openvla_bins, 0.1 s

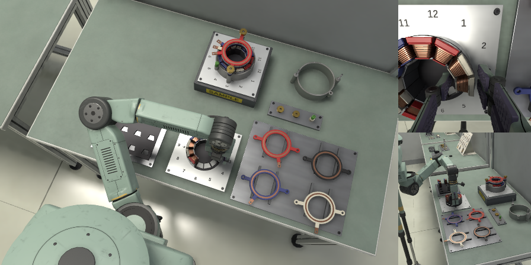R 66 77 1173, 0 32 95, 95 31 -11, 42. Base. Camera 1193, 0 -31 -95

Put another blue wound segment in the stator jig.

128 127 126 128 128 128 90 128 128 128
